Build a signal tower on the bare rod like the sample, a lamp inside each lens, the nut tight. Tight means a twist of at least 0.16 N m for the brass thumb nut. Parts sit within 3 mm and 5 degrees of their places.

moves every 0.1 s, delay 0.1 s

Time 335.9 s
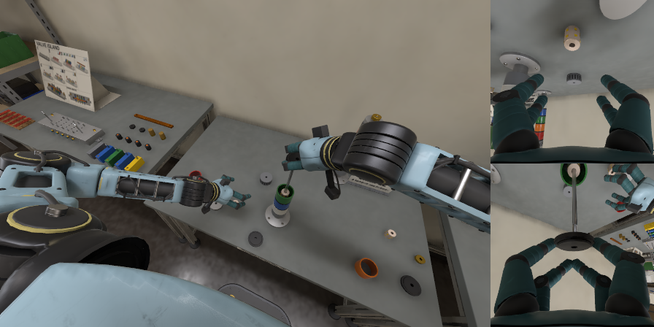C551 R532585328479572566405500469048t518470631i519535631m481506630r481494630e608559253 L491650339552573544435500576081t518548631i519452631m481452631r481548631e397573301

Ri498489499
Ri498490498
Ri498490498
Ri498490498
Ri498490499
Ri498490499
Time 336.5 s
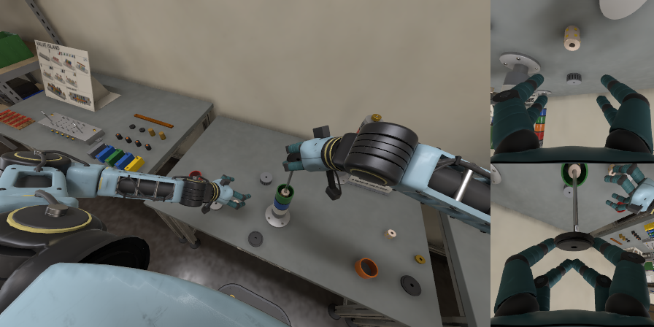C551 R533585328479572566405500469048t518470631i519535631m481506630r481494630e608559253 L491650339552573544435500576081t518548631i519452631m481452631r481548631e397573301

Ri498490499
Ri498489499
Ri498489499
Ri498489499
Ri498490499
Ri498490499
Ri498489499
Ri498489499
Ri498489499
Ri498490499
R499500498i498490498
R498501499i498489498
Ri498489499
R498501499i498490499
Ri498490499
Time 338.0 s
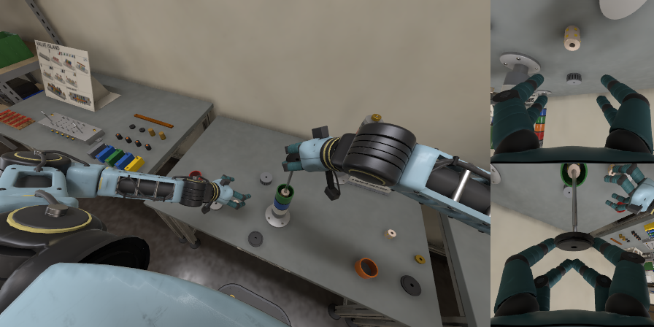C551 R532585328479572566405500469048t518470631i519535631m481506630r481494630e608559254 L491650339552573544435500576081t518548631i519452631m481452631r481548631e397573301

R499501499i498489499
R499500499i498489499
R499500499i498489499
Ri498489499
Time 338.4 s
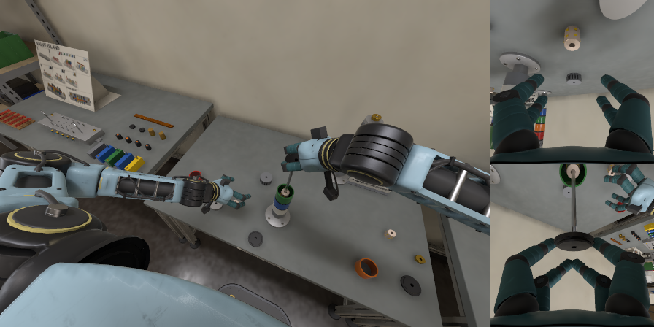C551 R532586328479572566405500469048t518470631i519535631m481506630r481494630e608560254 L492650339552573544435500576081t518548631i519452631m481452631r481548631e397573301

Ri498489498
Ri498489498
Ri498490498
Ri498490499
Ri498490499
Ri498490499
Ri498489499
Ri498489499
Ri498489499
Ri498490499
Ri498490499
R500500499i498489499
R501501499i498489499
R501501500i498489498
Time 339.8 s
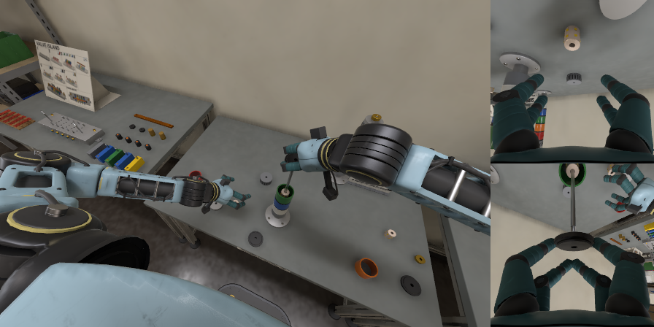C551 R531586328479572566405500469048t518470631i519535631m481506630r481494630e608560254 L491650339552573544435500576081t518548631i519452631m481452631r481548631e397573301

R501501499i498490498
Ri498490498
Ri498490499
Ri498490499
Ri498490499
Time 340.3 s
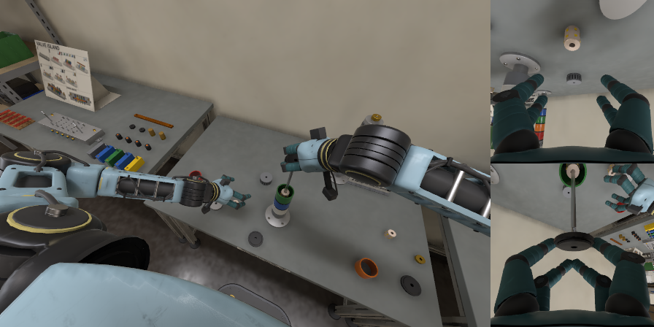C551 R532586329479572566405500469048t518470631i519535631m481506630r481494630e608560254 L491650339552573544435500576081t518548631i519452631m481452631r481548631e397573301

Ri498489499
Ri498489499
Ri498489499
Ri498490499
Ri498490499
Ri498489499
Ri498489499
Ri498489499
R500501499i498489498
R500502499i498489498
R500503499i498490498
R501503498i498490499
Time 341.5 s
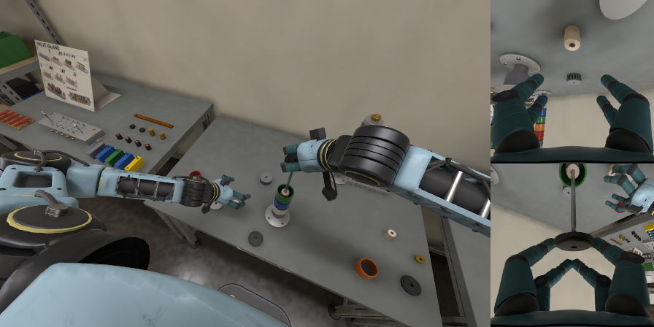C551 R531587329479572566405500469048t518470631i519535631m481506630r481494630e608560254 L491650339552573544435500576081t518548631i519452631m481452631r481548631e397573301

R501503498i497490499
R501503499i497490499
R501504499i497489499
R500504499i497489499
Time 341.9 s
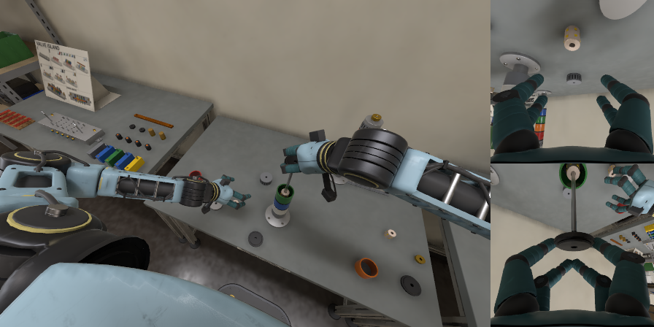C551 R532588329479572566405500469048t518470631i519535631m481506630r481494630e608561254 L491650339552573544435500576081t518548631i519452631m481452631r481548631e397573301

R500504499i497489499
R500504499i497489499
R500504499i497490499
R500504498i497490498
